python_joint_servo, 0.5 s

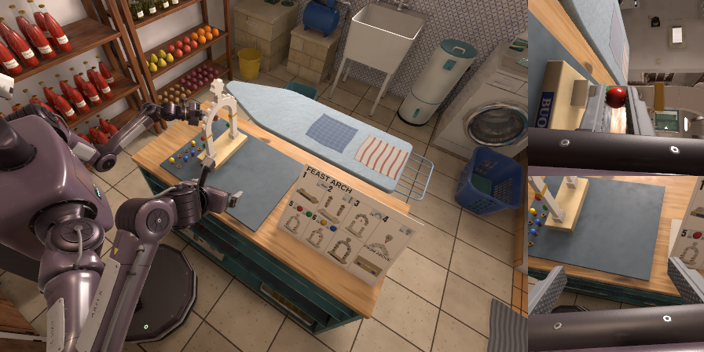R joints 59 105 -21 138 -61 25 -67, 412 -253 372, 58 41 -71, 57 -82 0, 110. L joints 14 12 18 87 -51 -16 -85, 670 249 134, 86 -46 -21, 10 -25 96, 20. Torso joints 781. Base. Camera 253 -610 968, 39 44 -81, 80 -60 6
right.servo_j([1.038, 1.827, -0.375, 2.405, -1.066, 0.440, -1.175])
right.gripper.move(0.110)
left.servo_j([0.241, 0.204, 0.313, 1.520, -0.893, -0.280, -1.478])
left.gripper.move(0.020)
torso.move(0.781)
base.move(0.000, 0.000, 0.000)

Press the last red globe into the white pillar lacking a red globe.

right.servo_j([1.040, 1.829, -0.377, 2.406, -1.064, 0.442, -1.174])
left.servo_j([0.331, 0.133, 0.327, 1.329, -0.876, -0.065, -1.477])
left.gripper.move(0.000)
